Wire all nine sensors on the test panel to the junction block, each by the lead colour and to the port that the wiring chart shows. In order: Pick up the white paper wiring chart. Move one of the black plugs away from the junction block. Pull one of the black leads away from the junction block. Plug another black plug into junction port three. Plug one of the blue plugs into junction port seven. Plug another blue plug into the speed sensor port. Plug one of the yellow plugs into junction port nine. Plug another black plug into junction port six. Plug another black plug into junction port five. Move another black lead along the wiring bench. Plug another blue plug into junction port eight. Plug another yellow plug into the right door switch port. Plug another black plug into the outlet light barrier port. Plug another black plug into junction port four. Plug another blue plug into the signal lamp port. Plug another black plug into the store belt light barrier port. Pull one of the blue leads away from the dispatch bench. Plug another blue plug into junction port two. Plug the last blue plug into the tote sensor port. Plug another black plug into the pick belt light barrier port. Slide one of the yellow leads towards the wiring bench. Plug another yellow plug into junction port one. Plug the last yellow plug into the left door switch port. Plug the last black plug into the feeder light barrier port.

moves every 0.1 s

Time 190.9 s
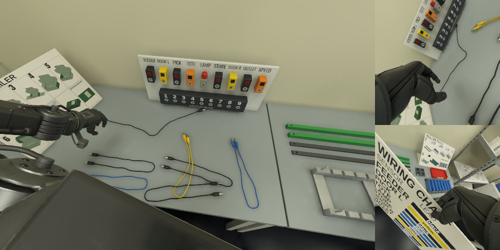C554 R690566214484598490581519556000t512534604i517544605m503543604r489540602l477541592e611528175 L421625336479597512452500412014t512479605i513442605m506463562r492466556l482467550e385524280 E523554

B510517469
B516526451
B520531441
B521532439
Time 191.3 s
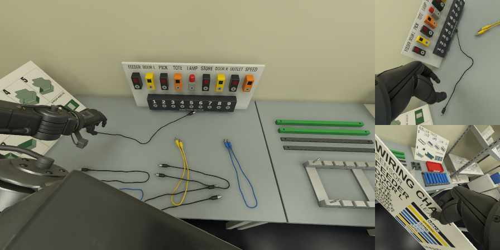C554 R689566214484598490581519556000t512533604i517543605m503543604r489540602l477541592e610528176 L420625336479597512452500412014t512479605i513442605m506463562r492466556l482467550e384524280 E523554

B519529445
B514523457
B508513474
hold
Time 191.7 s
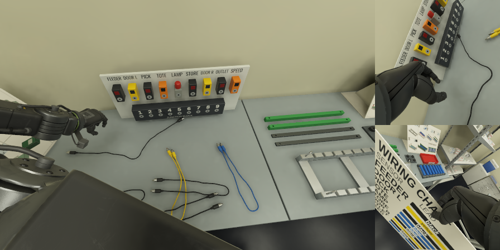C555 R690565214484598489581519556000t512534604i517544605m503543604r489540602l477541592e612528173 L421626335479597511452500412014t512479605i513442605m506463562r492466556l482467550e386523278 E523554

hold
hold
hold
hold
